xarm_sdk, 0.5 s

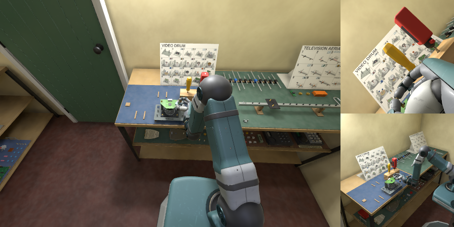R 584 243 114, 52 85 5, 85 -52 0, 0, tips 18 38 106, 19 56 107, 7 45 63. Base. Head 10 53. Camera 13 186 729, 59 11 -80, 18 -98 0
arm.set_servo_cartesian([583.7, 243.2, 114.1, 0.7, -86.9, -122.1])
arm.set_gripper_position(0)
arm.move_thumb(18.2, 37.7, 105.8)
arm.move_index(18.9, 56.4, 107.4)
arm.move_middle(6.6, 44.6, 63.2)
base.move(0.0, 0.0, 0.0)
head.move(10.1, 52.9)

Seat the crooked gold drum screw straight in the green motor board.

arm.set_servo_cartesian([585.4, 243.7, 110.6, 0.8, -85.8, -122.2])
arm.set_gripper_position(2)
arm.move_thumb(18.0, 41.7, 103.7)
arm.move_index(19.5, 53.1, 105.3)
arm.move_middle(6.6, 44.6, 63.6)
head.move(10.0, 52.9)
